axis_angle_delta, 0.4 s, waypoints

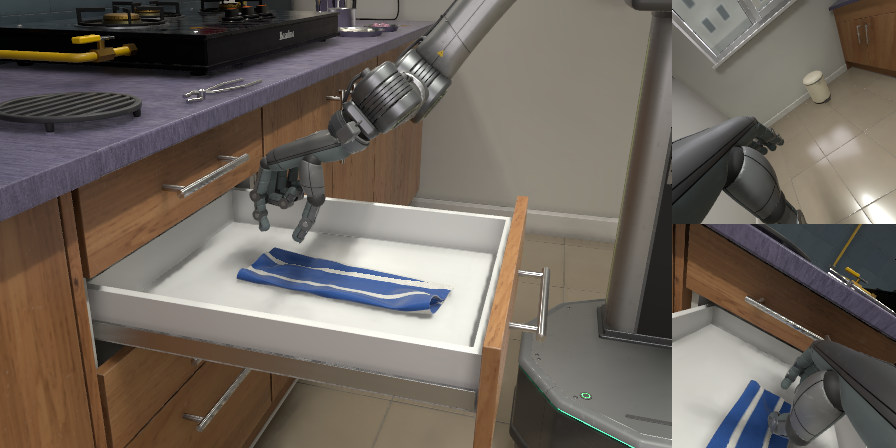R 466 -645 642, 10 -15 -98, -7 -99 15, 23, tips 17 28 148, 18 84 149, 8 52 88, -12 48 78, -25 47 71. L 729 265 913, 0 0 -100, -100 0 0, 114, tips 18 13 147, 25 -124 148, 5 -125 149, -15 -125 145, -33 -123 122. Camera 1328 -280 998, -89 -29 -35, -31 95 1

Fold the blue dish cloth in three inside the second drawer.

right position: 1.8 2.4 1.9; rotation: 0.92 -0.07 -0.39 14.1; gripper: 2.3; thumb: 0.0 -0.1 0.0; index: 0.0 0.0 0.0; middle: 0.0 0.0 0.0; ring: 0.0 0.0 0.0; little: 0.0 0.0 0.0
left position: 0.0 0.0 0.0
